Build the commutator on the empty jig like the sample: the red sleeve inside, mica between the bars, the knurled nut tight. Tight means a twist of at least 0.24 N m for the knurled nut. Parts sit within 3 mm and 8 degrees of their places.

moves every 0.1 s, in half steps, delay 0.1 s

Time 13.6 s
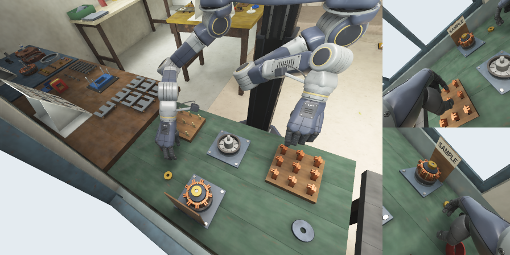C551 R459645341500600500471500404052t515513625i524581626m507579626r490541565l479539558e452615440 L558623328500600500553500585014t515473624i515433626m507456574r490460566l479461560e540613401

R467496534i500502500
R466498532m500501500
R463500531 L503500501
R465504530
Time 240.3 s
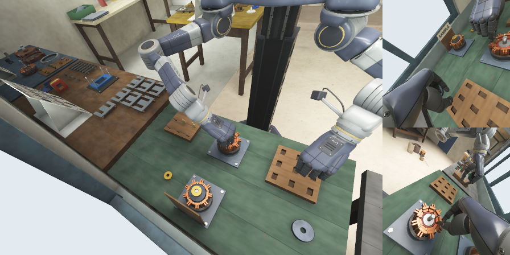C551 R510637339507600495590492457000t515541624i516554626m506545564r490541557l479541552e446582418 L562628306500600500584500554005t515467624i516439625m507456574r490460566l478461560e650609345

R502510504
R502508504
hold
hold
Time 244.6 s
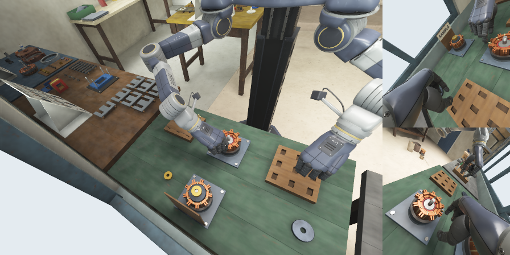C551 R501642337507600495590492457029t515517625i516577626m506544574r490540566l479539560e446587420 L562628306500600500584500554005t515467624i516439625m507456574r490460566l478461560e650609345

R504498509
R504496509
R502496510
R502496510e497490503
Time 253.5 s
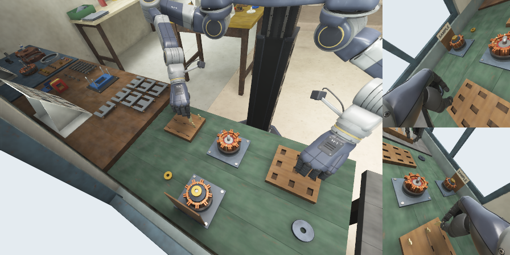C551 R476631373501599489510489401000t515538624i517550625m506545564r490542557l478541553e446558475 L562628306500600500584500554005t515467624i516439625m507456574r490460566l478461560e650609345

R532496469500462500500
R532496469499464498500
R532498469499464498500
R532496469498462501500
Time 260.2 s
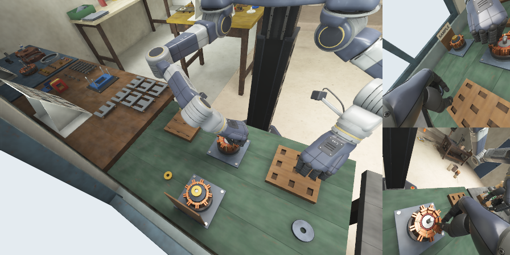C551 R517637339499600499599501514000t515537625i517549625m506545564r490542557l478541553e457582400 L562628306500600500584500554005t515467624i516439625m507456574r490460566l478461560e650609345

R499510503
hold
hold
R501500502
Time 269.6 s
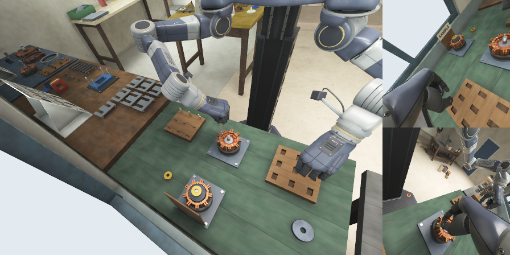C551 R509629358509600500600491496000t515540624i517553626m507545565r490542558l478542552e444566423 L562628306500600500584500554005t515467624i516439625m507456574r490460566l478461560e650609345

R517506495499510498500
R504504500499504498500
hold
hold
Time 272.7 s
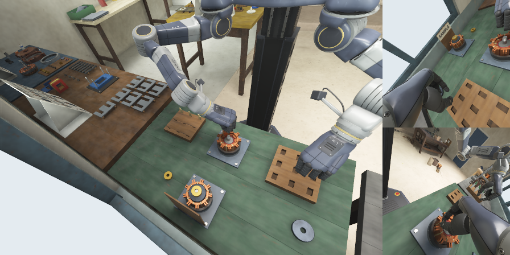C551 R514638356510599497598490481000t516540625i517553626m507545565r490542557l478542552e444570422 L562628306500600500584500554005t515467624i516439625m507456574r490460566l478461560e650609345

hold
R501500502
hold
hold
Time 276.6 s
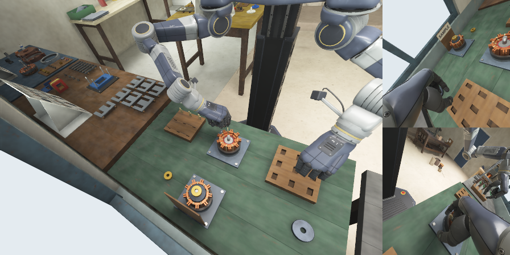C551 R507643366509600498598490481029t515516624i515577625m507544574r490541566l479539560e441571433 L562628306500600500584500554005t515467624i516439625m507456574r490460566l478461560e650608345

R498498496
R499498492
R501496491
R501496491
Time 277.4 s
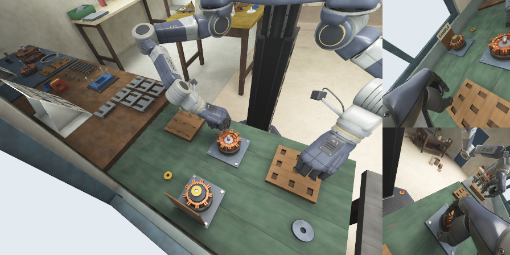C551 R506642362509600498598490481029t515516624i515577625m507544574r490541566l479539560e441572431 L562628306500600500584500554005t515467624i516439625m507456574r490460566l478461560e650608345

R501496493
R501496493
R499498494
hold
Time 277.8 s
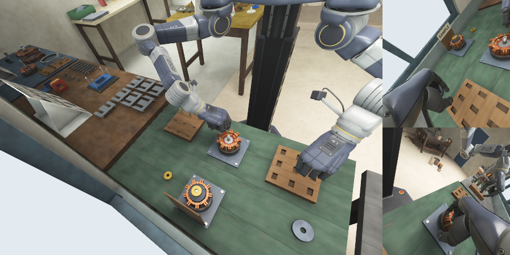C551 R506641361509600498598490481029t515516624i515577625m507544574r490541566l479539560e442572429 L562628306500600500584500554005t515467624i516439625m507456574r490460566l478461560e650608345

R500498500
hold
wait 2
R502482504t500509500i500492500
R499466507500496500500t500512500i500489500e501480502
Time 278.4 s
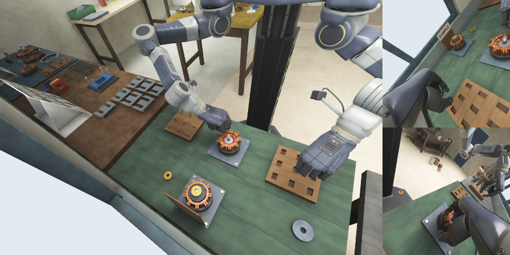C551 R506641360509600498598490481028t515517624i515577625m507544574r490541566l479539560e442572429 L562628306500600500584500554005t515467624i516439625m507456574r490460566l478461560e650608345

R488472518500484500500t500511500i500489500
R479486528500472500500i500493500
R476496530500466500500t500502500i500496499m500500499r500500499l500500499e499506498
R475500533500464500500t499500500i500498500m499500500r500499500l501500500
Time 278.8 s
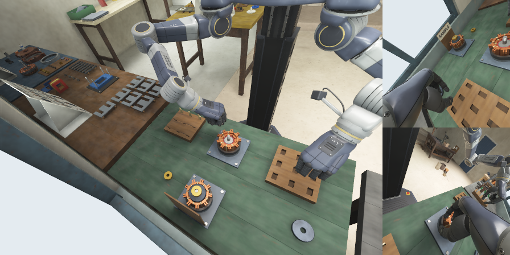C551 R503636364509600499599491496010t516529624i515564625m507544574r490541566l479539560e442570430 L562628306500600500584500554005t515467624i516439625m507456574r490460566l478461560e650609345

R477502532500464500500t499502500i500498500
R477502532502466499500t500503501m500500501r500500501
R477500532501466502500t500501500i500499500e503496492
R477502534501466502500t501505499i501495499m500500498r500501498l500500499
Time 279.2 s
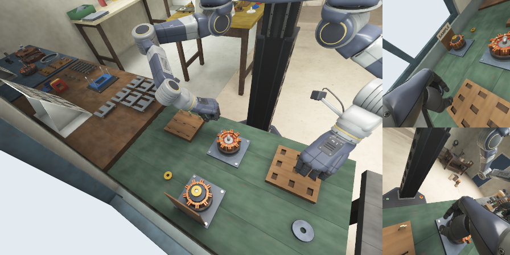C551 R498636371510599502597490523007t515531624i516562625m506544574r490540566l479539560e441572430 L562628306500600500584500554005t515467624i516439625m507456574r490460566l478461560e650608346

R477502534501466502500t500502500i500499500m500500499r500500499l499500500
R476502534500466500500t500506499i500496499m500500498r500500498l500500499e501498493
R476502534500464500500t499498501i499502501m500500501r500500501l500500501
R477502534501464502500t500498501
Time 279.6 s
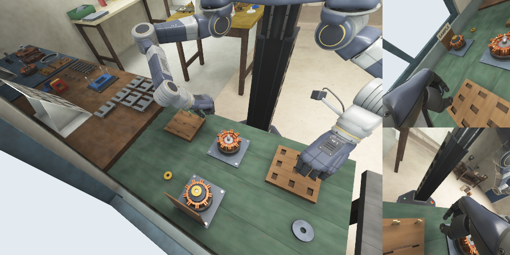C551 R492637378509600504587491548001t515535624i516559625m506544573r490540565l479539559e442571430 L562628306500600500584500554005t515467624i516439625m507456574r490460566l478461560e650608345

R479504533501466502500e502494495
R477502532501466502500t500499500m500500501
R477506532500466500500
R478514531500468500500e501500497
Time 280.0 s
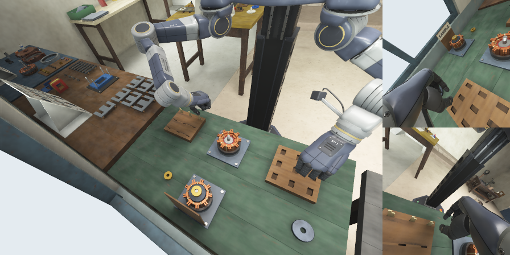C551 R487638385507600506572491569005t515532625i515561626m506544574r490540566l479539560e442570429 L562628306500600500584500554005t515467624i516439625m507456574r490460566l478461560e650609345

R485526522501480502500
R494532507501492502500
R498522501
R501508502
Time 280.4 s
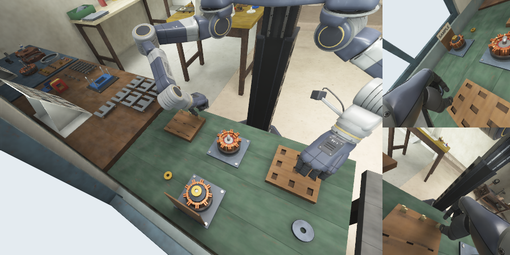C551 R484643389506600507562491578005t515532625i515561626m506544574r490540566l479539560e442572429 L562628306500600500584500554005t515467624i516439625m507456574r490460566l478461560e650609345

R501500502500500500500
hold
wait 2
R499508503
R499516503
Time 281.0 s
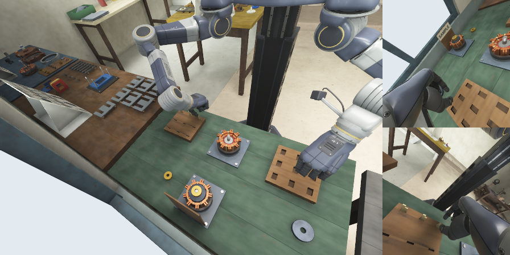C551 R484644389506600507562491578005t515532625i515561626m506544574r490540566l479539560e442572428 L562628306500600500584500554005t515467624i516439625m507456574r490460566l478461560e650609345

R499516503
R499514503
hold
R501502502
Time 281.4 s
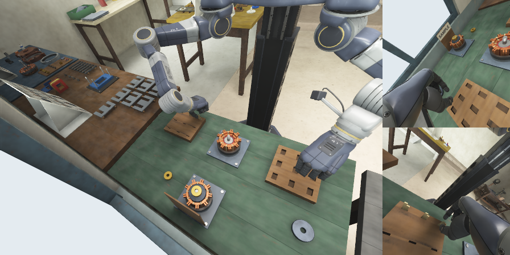C551 R484647389506600507562491578005t515532625i515561626m506544574r490540566l479539560e442575428 L562628306500600500584500554005t515467624i516439625m507456574r490460566l478461560e650609345

hold
hold
Rt500505500i501495500
Rt500506500i501494500
R503498501i501494500
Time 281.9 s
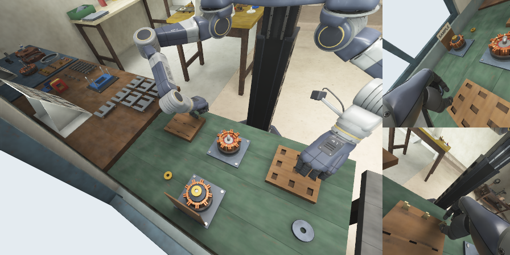C551 R484648389506600507562491578002t515534625i516559626m506544574r490540566l479539560e442575428 L562628306500600500584500554005t515467624i516439625m507456574r490460566l478461560e650609345

Rt500505500i501494500
Rt500505500i500495500
Rt500505500i500496499
Rt500504498i500495498m500500499l500500499
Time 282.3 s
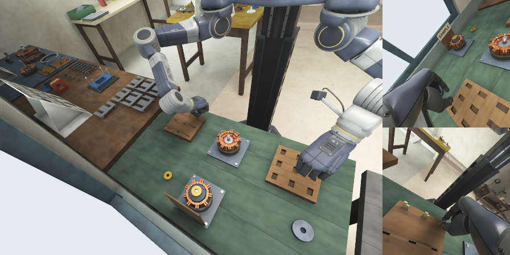C551 R484648389506600507562491578000t515539625i516554626m506544574r490540566l479539560e442575428 L562628306500600500584500554005t515467624i516439625m507456574r490460566l478461560e650609345

Rt501507497i502491497m500500497r500500497l501500497
hold
Rt501508497i502491497m500500497r500500497l501500497
Rm500500497r500500497l500500497
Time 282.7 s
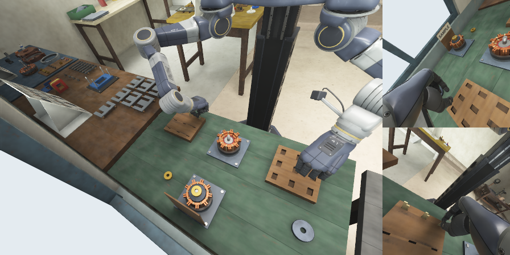C551 R484648389506600507562491578000t515540624i517552626m506544572r490540563l479539557e442575428 L562628306500600500584500554005t515467624i516439625m507456574r490460566l478461560e650609345

Rm500500497
Rm500500497r500500497l500501498e500522504
Re499544509
Rm500500497r500501498l500501498e501554513
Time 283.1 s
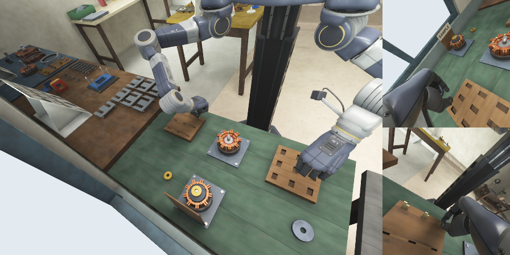C551 R484647389506600507562491578000t515540624i517552626m506544568r490540560l479540554e442577429 L562628306500600500584500554005t515467624i516439625m507456574r490460566l478461560e650609345

Re505558511
R501498502
R501496502m500501499r500501499l500501499
R501488502
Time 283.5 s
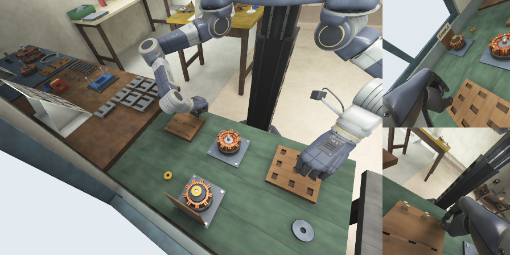C551 R484647389506600507562491578000t515540624i517552626m506544565r490541559l479540553e442587431 L562628306500600500584500554005t515467624i516439625m507456574r490460566l478461560e650609345

R501480502
R499470503500506500500
R502458504500520500500e493480518
R503454503500530500500
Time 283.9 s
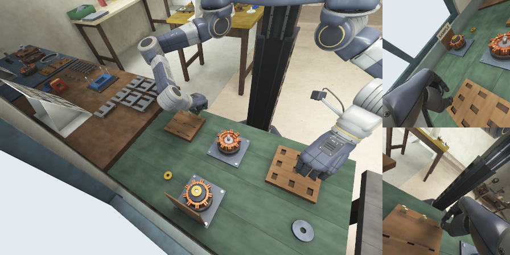C551 R484642389506600507565491575000t515540624i517552626m506545565r490542558l478541552e442585432 L562628306500600500584500554005t515467624i516439625m507456574r490460566l478461560e650609345

R503454501500534500500
R507462497500536500500
R515474489499538498500e496490521
R523484482499538498500
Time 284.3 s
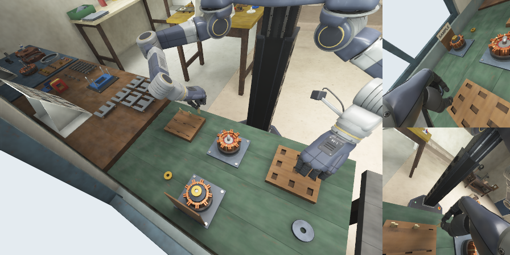C551 R485633388507600505583491556000t515540624i517552626m506545565r490542558l478541552e440582439 L562628306500600500584500554005t515467624i516439625m507456574r490460566l478461560e650609345

R528492475498536501500
R531496471497536499500t502508498i500492497
R531498471497536499500
R529496472499536498500e500502504
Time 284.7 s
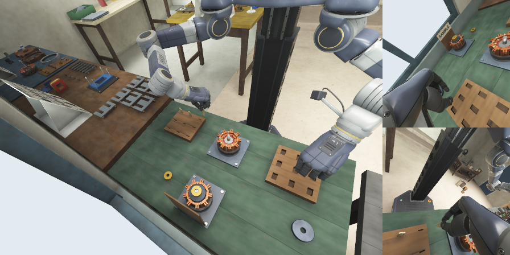C551 R491631382509600502595491530000t515539624i517552626m506545565r490542558l478541552e440582441 L562628306500600500584500554005t515467624i516439625m507456574r490460566l478461560e650609345

R530496474499536498500
R531496471498538501500
R533496471498538501500
R533496471497536499500e499494503
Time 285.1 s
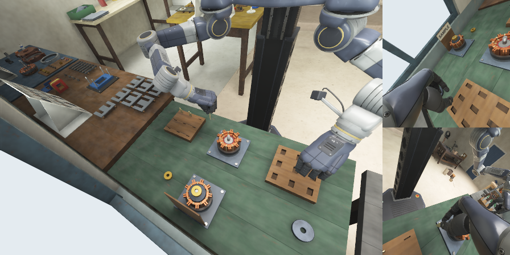C551 R498631375509600499600491502000t515540625i516552626m506545565r490542558l478541552e440582442 L562628306500600500584500554005t515467624i516439625m507456574r490460566l478461560e650609345

R531496471497536499500
R531496471497536499500
R531496471496536502500
R531496471496536502500e499478492
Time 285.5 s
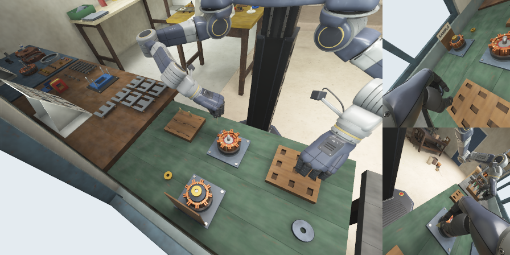C551 R505630368508600496596491474000t515540625i516552626m506545565r490542558l478541552e440581441 L562628306500600500584500554005t515467624i516439625m507456574r490460566l478461560e650609345

R532496473497538499500
R532496473497538499500
R531494471498536501500
R533496471498536501500e510442461
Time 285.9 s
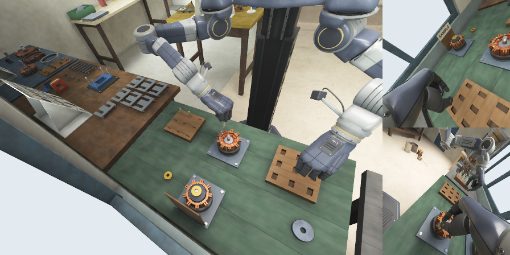C551 R512629361506600492585491448000t515540625i516552626m506545565r490542558l478541552e440575439 L562628306500600500584500554005t515467624i516439625m507456574r490460566l478461560e650609344

R533496471498538501500
R527498476498532501500
R520506485500522500500
R512506493499514498500
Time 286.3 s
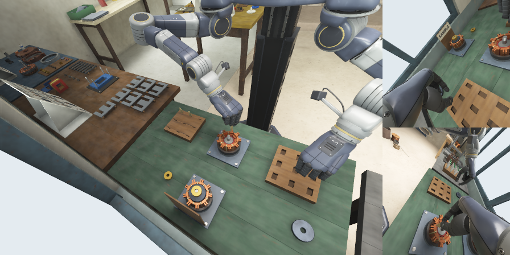C551 R518629354503600491570491429000t515540625i516552626m506545565r490542558l478541552e443562430 L562628306500600500584500554005t515467624i516439625m507456574r490460566l478461560e650609345

R504502498
hold
hold
hold
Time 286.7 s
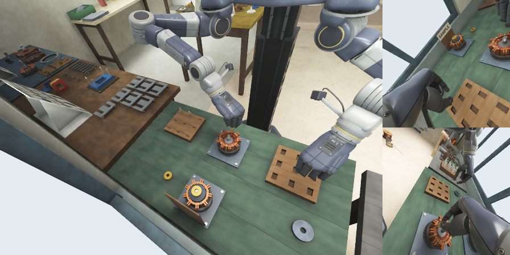C551 R519630354503599490567491426000t515540625i516552626m506545565r490542558l478541552e444560427 L562628306500600500584500554005t515467624i516439625m507456574r490460566l478461560e650609345

hold
R500502504498500501500
R500504504496498500500
R502506504
R501508502497500499500e499502498
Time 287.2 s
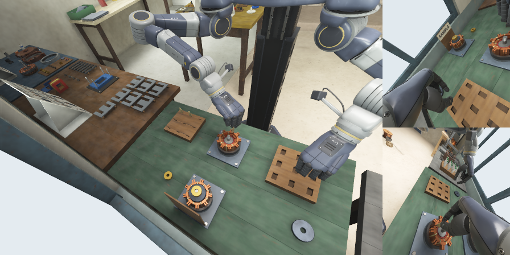C551 R519630354503599489567490427000t515540625i516552626m506545565r490542558l478541552e443560428 L562628306500600500584500554005t515467624i516439625m507456574r490460566l478461560e650609345

R501510502
R501512502
R501512502
R501508502
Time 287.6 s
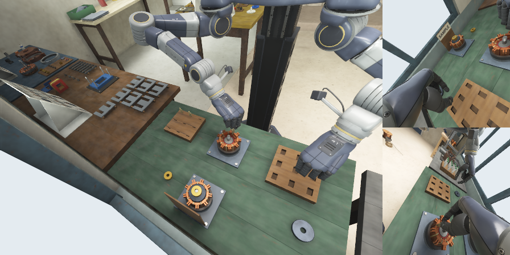C551 R519633354504599488567489427000t515540625i516552626m506545565r490542558l478541552e443561427 L562628306500600500584500554005t515467624i516439625m507456574r490460566l478461560e650609345

hold
hold
hold
R500502504
R502506504
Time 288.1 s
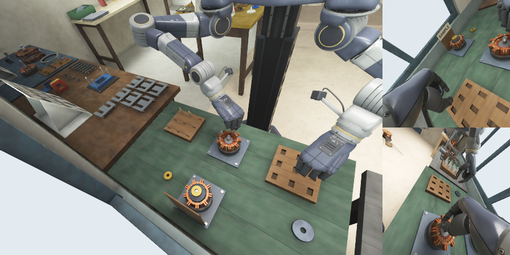C551 R520634354504599488567488427000t515540625i516552626m506545565r490542558l478541552e443562427 L562628306500600500584500554005t515467624i516439625m507456574r490460566l478461560e650609345

R501510502
R501512502t500508497
R501510502500498500500
R502510504
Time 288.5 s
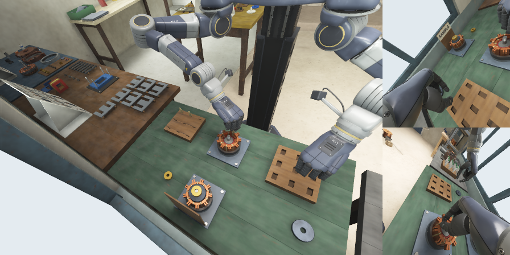C551 R520636354504599488567489427000t515540624i516552626m506545565r490542558l478541552e443563427 L562628306500600500584500554005t515467624i516439625m507456574r490460566l478461560e650609345

R502510504
R499510503
R499508503
hold
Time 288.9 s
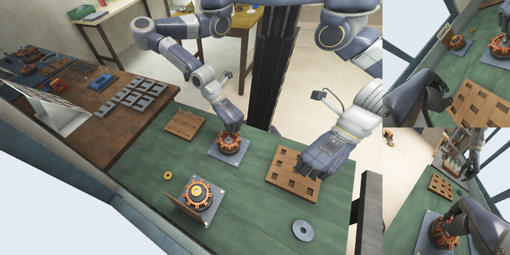C551 R520639354504599488568489427000t515540624i516552626m506545565r490542558l478541552e443565426 L562628306500600500584500554005t515467624i516439625m507456574r490460566l478461560e650609345

hold
Rt501508498i501493498
Rt501504499i501497499
Rt500499500i500499500
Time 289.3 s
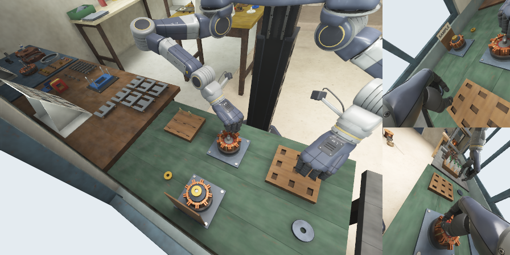C551 R520639354504599488568489427000t515540624i516553626m506545565r490542558l478541552e443565426 L562628306500600500584500554005t515467624i516439625m507456574r490460566l478461560e650609345

Rt500498500i500501500
Rt500497500i500502500
Rt500496500i499505500
Rt500494499i498513500m500499503r500500502l500500502
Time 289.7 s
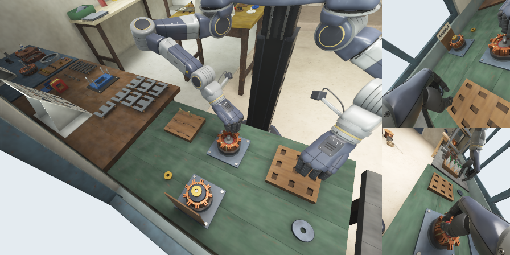C551 R520639354504599488568489427000t515537625i517552626m506545565r490542558l478541552e443565426 L562628306500600500584500554005t515467624i516439625m507456574r490460566l478461560e650609345

Rt501494500i498516500m500499505l500499504
Rt500498500i499506498m500500506r500497504l500499503
Ri500500499r500497504
Rt500501500m500500502l500500502
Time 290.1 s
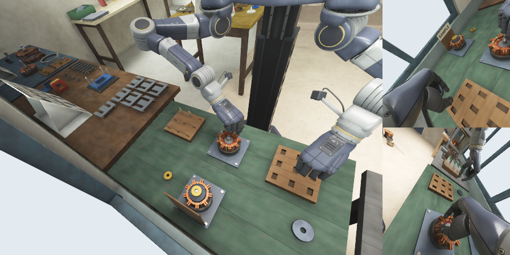C551 R520639354504599488568489427007t515532624i515565626m506544570r490541560l478540555e443565426 L562628306500600500584500554005t515467624i516439625m507456574r490460566l478461560e650609345

Rm500500502r500500502
Ri500499500m500500502
Rm500500502r500501503l501499503
hold
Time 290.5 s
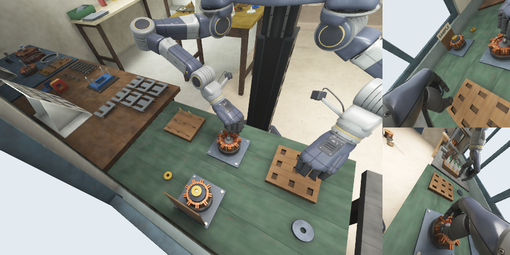C551 R519639354504599488568489427005t515532624i515562625m506544573r490539564l478540557e443565426 L562628306500600500584500554005t515467624i516439625m507456574r490460566l478461560e650609345

Rm500500501r500501501l500500501
R499490503500498500500r500501500l500500501e501488502
R496474506500496500500
R487474514500486500500
